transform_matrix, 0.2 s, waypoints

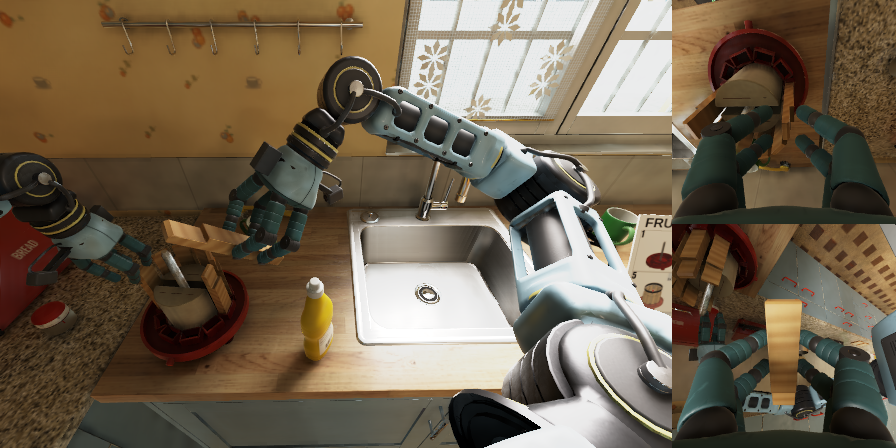R 399 -91 1259, 0 70 -72, -100 -1 -1, 25, tips 19 -21 130, 19 20 130, -19 20 130, -19 -21 130. L 619 91 1113, 12 -16 -98, 65 76 -4, 24, tips 19 20 131, 19 -20 131, -19 -21 131, -19 21 131. Base. Head -34 40. Camera 127 -47 1501, 64 -43 -64, -56 -83 0
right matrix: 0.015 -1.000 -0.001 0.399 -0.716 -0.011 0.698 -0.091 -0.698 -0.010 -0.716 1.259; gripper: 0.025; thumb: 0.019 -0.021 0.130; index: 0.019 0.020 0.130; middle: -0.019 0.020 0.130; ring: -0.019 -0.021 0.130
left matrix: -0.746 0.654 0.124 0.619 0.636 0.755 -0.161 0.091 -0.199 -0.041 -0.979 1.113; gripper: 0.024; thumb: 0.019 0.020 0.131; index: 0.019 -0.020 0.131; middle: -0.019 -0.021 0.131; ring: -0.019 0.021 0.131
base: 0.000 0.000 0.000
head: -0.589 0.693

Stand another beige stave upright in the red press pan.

right matrix: 0.011 -1.000 -0.001 0.399 -0.710 -0.009 0.704 -0.090 -0.704 -0.007 -0.710 1.260; gripper: 0.010; thumb: 0.019 -0.001 0.123; index: 0.019 -0.014 0.112; middle: -0.019 -0.014 0.111; ring: -0.019 0.014 0.111
left matrix: 0.293 0.956 -0.031 0.525 0.881 -0.282 -0.381 0.055 -0.373 0.085 -0.924 1.230; gripper: 0.034; thumb: 0.019 0.025 0.131; index: 0.019 -0.025 0.131; middle: -0.019 -0.024 0.131; ring: -0.019 0.025 0.131
